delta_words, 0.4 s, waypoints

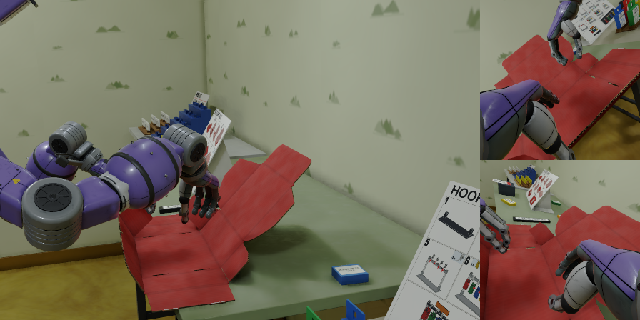R -119 383 1220, -21 97 15, 47 -4 88, 36, tips 15 23 124, 21 72 125, 4 75 125, -13 75 122. L -285 406 1318, 13 99 0, -99 13 0, 96, tips 15 13 123, 21 -105 124, 4 -106 126, -13 -107 121. Base. Camera 1305, -1 21 98, 100 3 0

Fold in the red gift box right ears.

R right 33 down 5 near 32 tipaway 2 cw 16 tipleft 6 open 3t500497500i500502500m500499500r500499500 L right 8 down 64 near 15 tipleft 2t500499501i500500500m500500500r500500500 B500500500
